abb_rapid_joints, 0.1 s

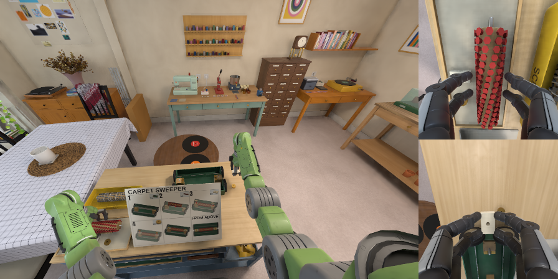R joints 3 28 30 41 137 124 -46, 630 -221 992, 0 0 -100, -100 -1 0, 21, tips 19 -19 146, 18 18 145, -18 18 146, -18 -19 147. L joints 44 -1 54 42 142 116 -84, 413 517 926, 0 0 -100, 100 -2 0, 56, tips 19 36 146, 18 -36 146, -18 -36 147, -18 36 146. Torso joints 847. Base. Camera 119 -6 1703, 76 -7 -65, -9 -100 0
T_ROB_R: MoveAbsJ [2.6,28.1,30.5,41.4,136.6,124.3,-46.3], vmax, fine, tool0;
T_ROB_R: g_MoveTo 20.9;
T_ROB_R: Set_thumb [18.5,-19.1,145.7];
T_ROB_R: Set_index [18.4,17.8,145.1];
T_ROB_R: Set_middle [-18.4,18.1,146.4];
T_ROB_R: Set_ring [-18.4,-18.9,146.6];
T_ROB_L: MoveAbsJ [44.1,-1.1,53.7,41.7,141.7,115.8,-83.5], vmax, fine, tool0;
T_ROB_L: g_MoveTo 56.3;
T_ROB_L: Set_thumb [18.5,36.1,146.4];
T_ROB_L: Set_index [18.4,-36.2,146.4];
T_ROB_L: Set_middle [-18.4,-36.3,146.7];
T_ROB_L: Set_ring [-18.4,36.2,146.4];
Set_torso [847.5];
Set_base [0.0,0.0,0.0];

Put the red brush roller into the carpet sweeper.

T_ROB_R: MoveAbsJ [2.6,28.0,30.5,41.5,136.6,124.3,-46.3], vmax, fine, tool0;
T_ROB_R: g_MoveTo 6.1;
T_ROB_R: Set_thumb [18.5,-10.3,142.7];
T_ROB_R: Set_index [18.4,5.1,140.8];
T_ROB_R: Set_middle [-18.4,3.2,140.8];
T_ROB_R: Set_ring [-18.4,-4.8,141.7];
T_ROB_L: MoveAbsJ [44.1,-0.9,52.3,41.9,142.6,113.9,-82.6], vmax, fine, tool0;
T_ROB_L: g_MoveTo 47.7;
T_ROB_L: Set_thumb [18.5,31.1,146.4];
T_ROB_L: Set_index [18.4,-31.2,146.4];
T_ROB_L: Set_middle [-18.4,-31.3,146.7];
T_ROB_L: Set_ring [-18.4,31.2,146.4];
